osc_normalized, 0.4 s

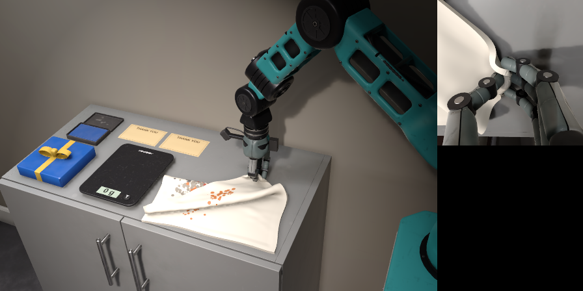R 502 -188 819, 0 0 -100, 9 -100 0, 3, tips 0 -13 121, 19 -1 122, 0 5 124, -19 -3 122. Camera 139 711 1622, 37 -72 -59, -90 -42 -6

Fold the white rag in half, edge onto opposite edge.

[-0.013, 0.150, 0.293, -0.004, 0.011, 0.056, 1.00, 0.000, 0.000, 0.000, 0.000, 0.000, 0.000, 0.000, 0.000, 0.000, 0.000, 0.000, 0.000]
